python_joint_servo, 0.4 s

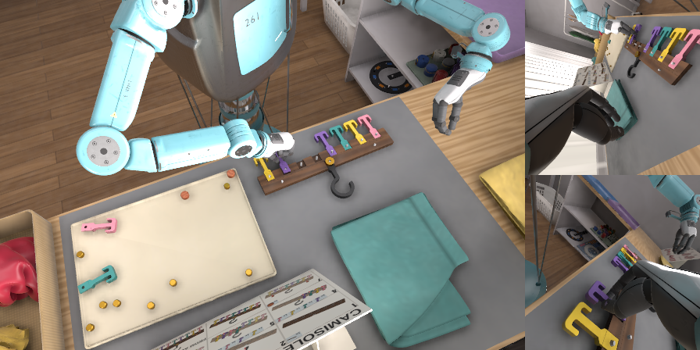R joints 34 64 -70 125 52 -36 -5, 318 -166 25, 1 5 -100, 42 90 5, 0, tips 16 37 124, 16 56 125, 7 45 63. L joints 65 15 -38 50 86 -74 -106, 634 97 147, 44 -25 -86, 34 94 -10, 10, tips 15 -34 124, 21 -59 125, 4 -59 125. Torso joints 319. Base. Camera 651 -587 880, -34 35 -87, 77 63 -5
right.servo_j([0.599, 1.118, -1.215, 2.186, 0.903, -0.624, -0.092])
right.gripper.move(0.000)
right.move_thumb(0.016, 0.037, 0.124)
right.move_index(0.016, 0.056, 0.125)
right.move_middle(0.007, 0.045, 0.063)
left.servo_j([1.130, 0.265, -0.660, 0.871, 1.493, -1.286, -1.853])
left.gripper.move(0.010)
left.move_thumb(0.015, -0.034, 0.124)
left.move_index(0.021, -0.059, 0.125)
left.move_middle(0.004, -0.059, 0.125)
torso.move(0.319)
base.move(0.000, 0.000, 0.000)

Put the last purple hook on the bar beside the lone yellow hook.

right.servo_j([0.607, 1.110, -1.223, 2.164, 0.939, -0.624, -0.114])
right.move_thumb(0.019, 0.059, 0.115)
right.move_index(0.020, 0.035, 0.115)
left.servo_j([1.129, 0.265, -0.660, 0.872, 1.492, -1.286, -1.852])
